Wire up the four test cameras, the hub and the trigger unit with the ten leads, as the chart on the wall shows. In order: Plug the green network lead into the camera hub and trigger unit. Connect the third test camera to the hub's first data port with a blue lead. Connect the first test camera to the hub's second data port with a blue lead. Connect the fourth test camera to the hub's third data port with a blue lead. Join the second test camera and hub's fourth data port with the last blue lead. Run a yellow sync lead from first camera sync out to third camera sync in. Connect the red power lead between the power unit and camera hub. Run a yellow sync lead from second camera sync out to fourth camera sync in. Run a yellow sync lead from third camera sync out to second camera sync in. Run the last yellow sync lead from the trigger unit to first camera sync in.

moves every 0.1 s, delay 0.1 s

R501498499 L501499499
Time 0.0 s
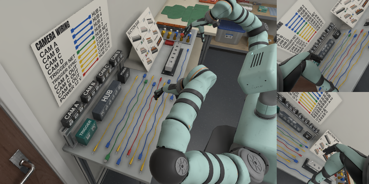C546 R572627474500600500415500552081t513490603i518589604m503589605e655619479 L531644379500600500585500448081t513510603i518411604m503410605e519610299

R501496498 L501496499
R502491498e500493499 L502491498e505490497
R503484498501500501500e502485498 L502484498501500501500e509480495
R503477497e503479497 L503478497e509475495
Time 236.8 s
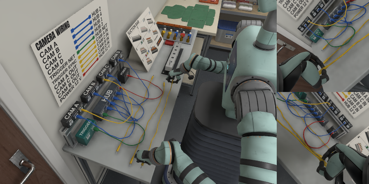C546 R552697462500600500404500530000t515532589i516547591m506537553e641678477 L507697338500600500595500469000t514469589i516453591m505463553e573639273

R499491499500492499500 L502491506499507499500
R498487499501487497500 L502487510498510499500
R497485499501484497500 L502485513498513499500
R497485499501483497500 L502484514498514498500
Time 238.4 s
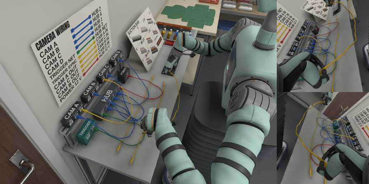C546 R546674460513598514420519442000t515532589i516547591m506537553e611664503 L510674362502599483542484410000t515469589i516453591m505463553e544621278

R493489500501486497500 L502489522498517498500
R493491500501487497500 L501490523498517498500
R493492501501488498500 L501491523497517498500
R493492501500488498500 L501492523497517498500
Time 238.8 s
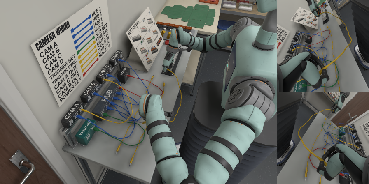C546 R542671460514597519435523427000t515532589i516547591m506537553e602658506 L510670371500598479517479404000t515469589i516453591m505463553e534625287

R493491501500488497500e484491500 L501491523497516498500
R492491501501488498500 L501491523497516498500
R492492500501488498500 L501492524498517498500
R493492500501488498500 L500492524498517498500
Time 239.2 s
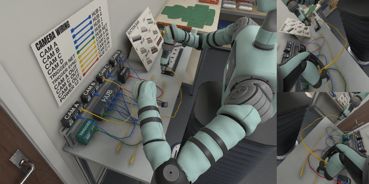C546 R538667461514597522451526417000t515532589i516547591m506537553e596653507 L510667381497597474491474404000t515469589i516453591m505463553e523626299

R493492501501488498500 L500491522498516499500e483503530
R495493501500490498500 L501493518498513499500
R497495500500493499500t503516491i504483487 L501495513498509499500
R499496500 L502496507499505500500
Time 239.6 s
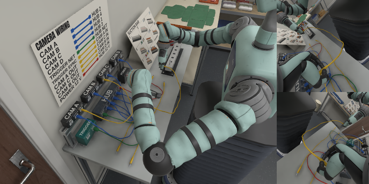C546 R535665461513596525466528410000t515532589i516547591m506537553e589649507 L509665390494596472469471409000t516469589i516453591m505463553e516627311

R501497500500499500500
hold
hold
hold
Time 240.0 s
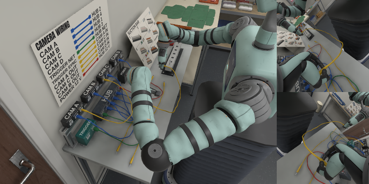C546 R535664461513596526468528410000t515532589i516547591m506537553e588648508 L509664391493596472467471410000t516469589i516453591m505463553e515627313

R500499500
L501499499
hold
hold
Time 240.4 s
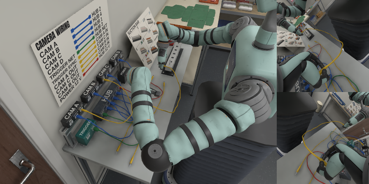C546 R535664461513596526468528410000t515532589i516547591m506537553e588648507 L509664391493596472467471410000t516469589i516453591m505463553e515627313

hold
L501499499 B504500500
B515500499
Lt502484491i504517486 B530500499
R495501502500500499500 B540500499
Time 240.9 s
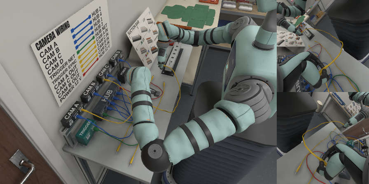C546 R534664462512596526468528410000t515532589i516547591m506537553e586648508 L508664392492596472467471410000t516469589i516453591m505463553e512627314

B541500498
L496500502500500499500 B535500498
B522500499
hold
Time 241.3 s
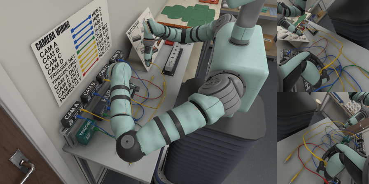C546 R514665469514596525468529410000t515532589i516547591m506537553e570648514 L489665399494596471466471411000t516469589i516454591m505463553e496627321

hold
hold
hold
hold
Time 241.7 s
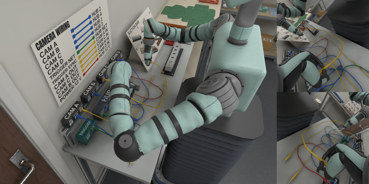C546 R516664469513596526468529410000t515532589i516547591m506537553e569647515 L491664399492596472466471410000t516469589i516454591m505463553e494627321

hold
hold
hold
hold
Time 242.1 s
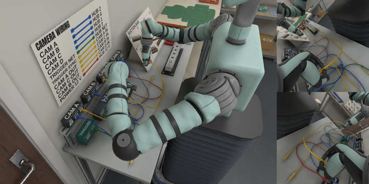C546 R514665469514596526468529410000t515532589i516547591m506537553e569647515 L488665400493596472466471411000t516469589i516454591m505463553e494627321

L503498499
hold
R497500500 L498500502
R492500500 L494500505
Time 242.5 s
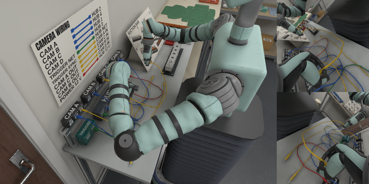C546 R515664469513596526468529410000t515532589i516547591m506537553e569647515 L490664399493596472466471410000t516469589i516454591m505463553e494627321

R485501501 L489501509
R475503500500501499500 L481503516500499499500
R464505500e475501479 L473505522
R455507501500501499500e471500473 L466506527499499499500
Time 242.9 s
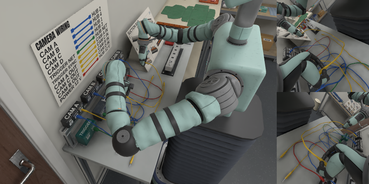C546 R508665469514596526467529410000t515532589i516547591m506537553e564647512 L484666404494596472466471410000t516469589i516454591m505463553e492628326

R454507501e470497472 L464507528
R459506502500501500500e474495473 L467507524500499500500
R466507504 L471507518
R472507506 L475507513
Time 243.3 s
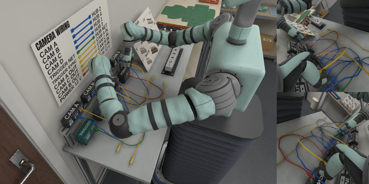C546 R488669470518595525467529410000t515532589i516547591m506537553e551645501 L468669415497595470467471410000t516469589i516454591m505463553e489629342

R478506506 L479506509
R485502505 L485503506
R491500504 L491500504
hold
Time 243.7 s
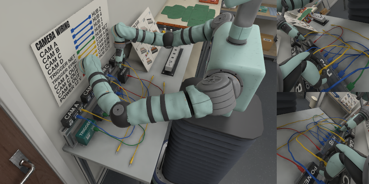C546 R478672473517595525467529410000t515532589i516547591m506537553e545642494 L459673420497595470467471410000t516469589i516454591m505463553e489629351

L500498500
Rt503515492i504483486
hold
R500498500
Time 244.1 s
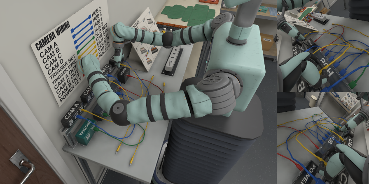C546 R477673474517595525467529410000t515531589i516547591m506537553e544642494 L457673420496595471467471410000t516469589i516454591m505463553e489629352

R498499501
R498500501
R498500501
R499499500500501501500
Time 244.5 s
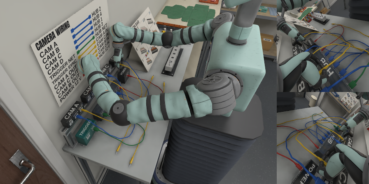C546 R476673474517595525467529410000t515531589i516547591m506537553e544641493 L457673420496595471467471410000t516469589i516454591m505463553e489629352

R499498500
R499497500500500500500 L501499500t502484492i504518485
R499497500 L499500501
L497501502500501501500
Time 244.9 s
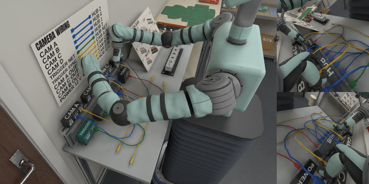C546 R474673474516595525466529411000t515531589i516547591m506537553e543640493 L457673420496595471467471410000t516469589i516454591m505463553e489629352

hold
R501498500
hold
hold
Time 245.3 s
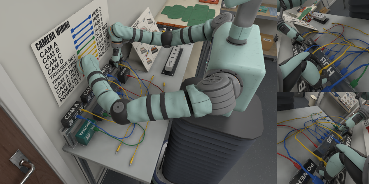C546 R474673474517595525466529411000t515531589i516547591m506537553e543640492 L456673421495595471467471410000t516469590i516454591m505463553e489629354

L500499500
L499499501500499499500
R501498500 L499498502
L499498502
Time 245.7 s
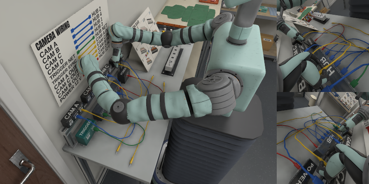C546 R474673474516595525466529411000t516531589i516547591m506537553e543640492 L456674421496595471467471410000t516469590i516454591m505463553e489629354

L499497501
L499496501
hold
hold
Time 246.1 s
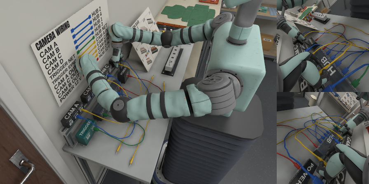C546 R474673474516595525466529411000t516531589i516547591m506537553e542640492 L455673422497595471467471410000t516469590i516454591m505463553e489628356

hold
R500498500500496501500 L500498500500504501500
R499498501501492502500 L499498500500508502500
R497498501501491502500 L497498501501509502500
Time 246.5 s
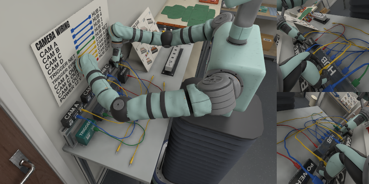C546 R474673474515596525468529410000t516531589i516547591m506537553e542640492 L455673422495595471465471411000t516469590i516454591m505463553e489628356

R496498502501491503500 L496499502502508503500
R495498502501495505500 L495499502502505504500
R494498502501499505500 L494498502502502504500
R494498504501500505500 L494498503502500503500
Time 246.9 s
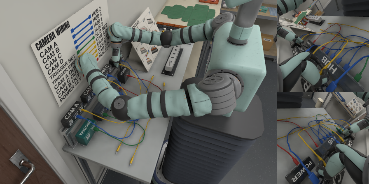C546 R472673475508596528477529407000t517531589i516547591m506537553e542639491 L453673422488596474457471415000t517469590i516454591m505463553e489628357

R493498504501500504500 L493499503501500503500
R493499503
R494499503500500501500 L494499502
R497498502 L496499501
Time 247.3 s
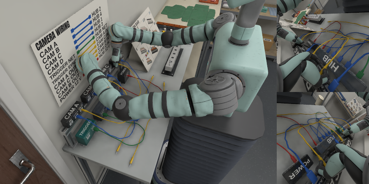C546 R470673475503596529476529407000t518531589i516547591m506537553e542639491 L452673423484596475457471414000t517469590i516454591m505463553e489628358

Rt498515492i504483485
hold
hold
hold
R498498501500503500500 L498499500500497500500
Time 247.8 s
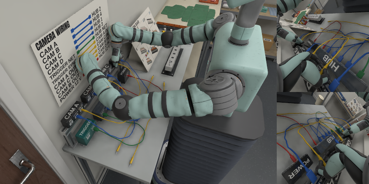C546 R470673475502596529476529407000t518531589i516547591m506537553e542640491 L452673423484596475457471414000t518469590i516454591m505463553e489628358

R500498501500505500500 L499499500500495500500
R501498500500506500500 L501499500500494500500
R502498500500506500500 L502498499500494500500t498484492i504518484
R502498500500504500500
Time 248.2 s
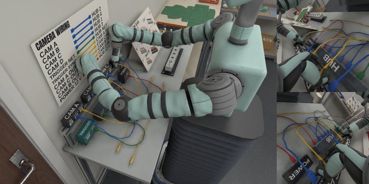C546 R471673475504596529471529409000t517531589i516547591m506537553e543641492 L452673423485596475463471412000t518469590i516454591m505463553e489629356

hold
hold
R501497500t499511495i503486489 L501498499t499488494i503515488
R501497501t500504499i501494497 L500498498t500496498i501506496
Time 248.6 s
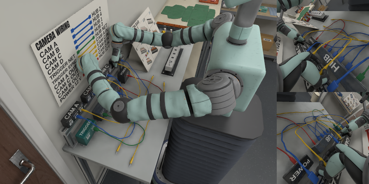C546 R471673475505596529468529410000t516531589i516547591m506537553e543641493 L452673423486596474465471411000t516469590i516454591m505463553e489629355

Rt500499500i500501500 Lt500501500i500499500
R502497500t500499500 L501498498i500499500
R505497499t500498499i500501499 L505497497t500502500i500499500
R510495497500500499500t500501499i500498499 L511495496500499499500t501500500i500501500
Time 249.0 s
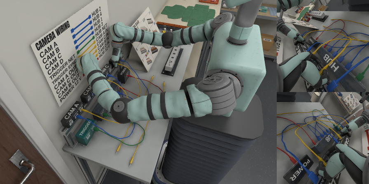C546 R471672475505596529468529410001t516530590i515549591m506537553e544641493 L452672422486596474465471411001t516471590i516451592m505463553e489629355

R517488494499501497500t500498500i500501500 L517488494499499498500t500503500i500499499
R522481493498503496500t500499500i500501499 L520481491499498497500t500501500
R525480496499507498500i500502500m500500502e509503513 L522480488500493498500t499501500i499497500m500501503
R527483500500512500500t499498501i499502501m500500505e515507516 L522483486500488501500t499501500i499497500m500500505
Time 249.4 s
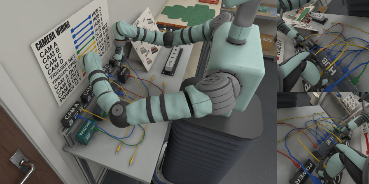C546 R477668473508596528467529410002t516529589i515550591m506537553e546642496 L458668420488596473466471411003t516472590i516450591m505463553e488627349

R525490503500515503500t499498501 L518489485501485503500m500500505
R522495505501516505500t499498501i500502501m500500505 L514495485502484505500t499502500i500498500m500500505
R520498505502516506500i500501500m500500504 L512498485503484506500m500500502
R520499505502516506500t499498500i500501500m500499504 L511499485503484506500m500500502
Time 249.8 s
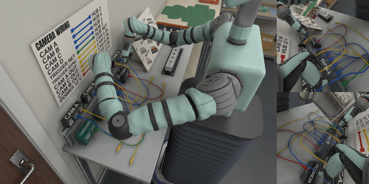C546 R488664474509596527447528420005t515527590i515552592m506537558e555647504 L466664413489596472487471405006t515473590i515447591m505463559e489626336

R520499506502515506500 L511499485503485506500m500500502
R519499506502515506500i500501500e521512507 L512498485503485506500e508504480
R519499506502516506500 L512498485503484506500m500500502
R519499506502516507500 L512499485502484506500
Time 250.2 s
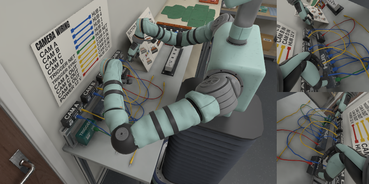C546 R496664477506596529427524436007t515525590i515553592m506536562e565652509 L470664407486596475513476404007t515474590i515447591m505463561e493627325

R519499505502516507500 L512499486502485507500
R519499505502516506500 L511499486502485507500t500501500i500499500
R519499506502515506500e518508503 L511500485503484506500
R519500506502515506500t500499500e518509501 L512499486503484506500
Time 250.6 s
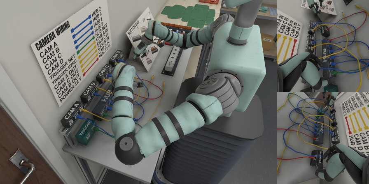C546 R504664479503595530411517457007t515525590i515554592m506536562e574655512 L475664400482595475538483409007t515475590i515446591m505464562e496627318

R519500505503516506500 L512499486502484507500
R519499506503516506500i500501500 L511499485502484507500
R519499506502516507500 L511500485502484506500
R519499505502515507500 L511499487502485506500
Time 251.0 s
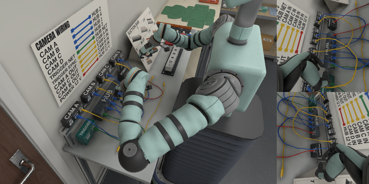C546 R512664482501594533402508480008t514524590i515554592m506536562e582658513 L479664394479594474561492421008t515475590i515446591m505463562e499627313

R516499504502513505500 L510499489502487505500
R512500503502510503500 L508499491501490504500
R506499502501505502500 L504499495500495503500
hold
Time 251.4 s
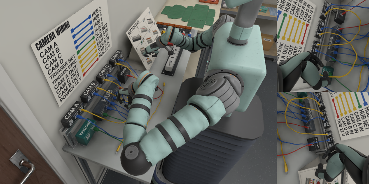C546 R519664484500593536400500500008t514524590i515555592m506536562e587661512 L483664389477593473576500434008t515475590i515446591m505463562e500628312

R501499500
hold
B500501500
B499510500
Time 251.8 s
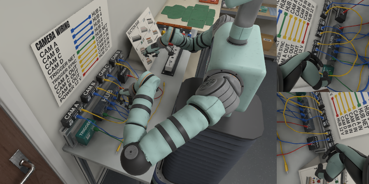C546 R519664484500593536400499501008t514524590i515555592m506536562e588661512 L483664388476593472576500435008t515475590i515446591m505463562e500629312

L501498499 B496523500
B494533500
B494533500
B495524500
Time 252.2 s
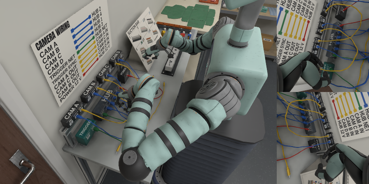C546 R517665477500594535400499501008t514524590i515555592m506536562e586661503 L482664381476593472576500435008t515475590i515446591m505463562e498628302

L501499503500500500500
hold
hold
hold
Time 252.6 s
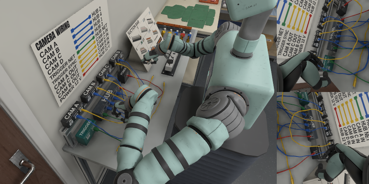C546 R516664468500593536400499501008t514524590i515555592m506536562e586661497 L480664372476593473576501435008t515475590i515446591m505463562e497629298

hold
hold
hold
hold
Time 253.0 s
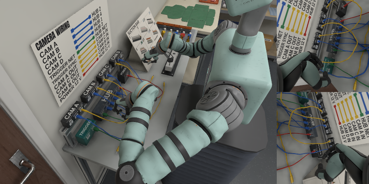C546 R516664470500593536400499501008t514524590i515555592m506536562e585661497 L481664374476593473576500435008t515475590i515446591m505463562e497629297

hold
R501502506498500500500 L497501500501499500500
R501505508497501500500 L492505493502497499500
R505511510495501500500 L493510481505495497500
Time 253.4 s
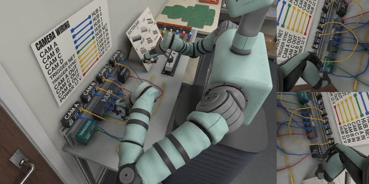C546 R516665470500594535400500501008t514524590i515555592m506536562e586661497 L480665373477593473577501436008t515475590i515446591m505463562e498629296

R512516513493501500500 L496515470508493496500
R519521515490502501500 L500520462509490495500
R524525516489502501500 L504522459509490495500
R524523513491502501500 L507519466508492496500
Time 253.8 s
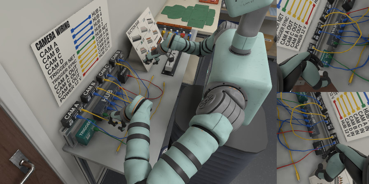C546 R520672475500597524400500503008t514524590i515555592m506536562e600661500 L477672362485597481583502445009t515475590i515446591m505463562e508626283

R521519508493501501500 L509516475506493496500
R519517505493501500500 L510516478505494497500
R519517504494501500500 L511516478504495497500
R519515502495501500500 L513515479504495497500
